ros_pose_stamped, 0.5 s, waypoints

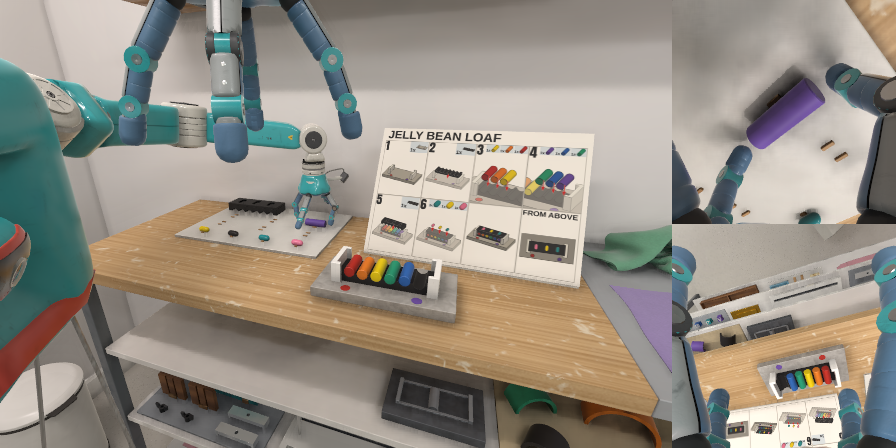R 354 -3 327, 0 0 -100, 0 100 0, 126, tips 0 -73 123, 72 0 123, 0 72 123, -72 0 123. L 445 599 28, 0 0 -100, 88 -47 0, 73, tips 0 43 123, 103 0 101, 0 -43 123, -104 0 100. Base. Camera 381 -248 348, 13 92 -37, 99 -14 -1
right_pose: {position: {x: 0.3545, y: -0.0029, z: 0.3268}, orientation: {x: 0.000, y: -1.000, z: 0.000, w: 0.001}}
right_gripper: {position: 0.1261}
right_thumb: {thumb_x: 0.0000, thumb_y: -0.0726, thumb_z: 0.1232}
right_index: {index_x: 0.0724, index_y: 0.0000, index_z: 0.1233}
right_middle: {middle_x: 0.0000, middle_y: 0.0724, middle_z: 0.1233}
right_ring: {ring_x: -0.0724, ring_y: 0.0000, ring_z: 0.1233}
left_pose: {position: {x: 0.4447, y: 0.5986, z: 0.0283}, orientation: {x: 0.857, y: 0.516, z: -0.001, w: 0.001}}
left_gripper: {position: 0.0727}
left_thumb: {thumb_x: 0.0000, thumb_y: 0.0429, thumb_z: 0.1234}
left_index: {index_x: 0.1035, index_y: 0.0000, index_z: 0.1009}
left_middle: {middle_x: 0.0000, middle_y: -0.0432, middle_z: 0.1234}
left_ring: {ring_x: -0.1040, ring_y: 0.0000, ring_z: 0.1002}
base: {forward: 0.0000, left: 0.0000, turn_left: 0.000}

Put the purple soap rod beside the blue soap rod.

right_pose: {position: {x: 0.3545, y: -0.0030, z: 0.3268}, orientation: {x: 0.000, y: -1.000, z: 0.000, w: 0.001}}
left_gripper: {position: 0.0367}
left_thumb: {thumb_x: 0.0000, thumb_y: 0.0250, thumb_z: 0.1219}
left_index: {index_x: 0.1039, index_y: 0.0000, index_z: 0.1006}
left_middle: {middle_x: 0.0000, middle_y: -0.0208, middle_z: 0.1205}
left_ring: {ring_x: -0.1057, ring_y: 0.0000, ring_z: 0.0984}
base: {forward: 0.0002, left: 0.0001, turn_left: 0.000}
